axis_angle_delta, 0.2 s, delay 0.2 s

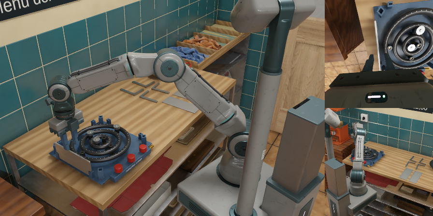R 456 470 129, 0 0 -100, 23 -97 0, 30. Base. Camera -450 825 845, 64 -56 -53, -66 -76 0

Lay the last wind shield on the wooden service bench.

position: 0.1 0.0 -1.4; rotation: 0.86 -0.29 -0.42 0.2
base: 0.0 0.0 0.0
